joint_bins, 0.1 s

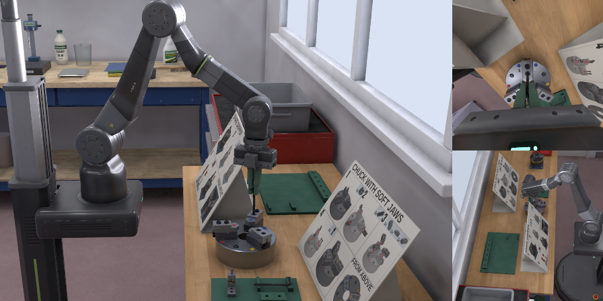R joints 16 36 87 -5 57 103, 510 -213 177, -2 -7 -100, 90 -44 1, 5. Torso joints 525. Base. Camera 333 -1647 805, 6 94 -33, 100 -6 1

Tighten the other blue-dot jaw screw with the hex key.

128 127 127 128 130 128 1 128 128 128 128
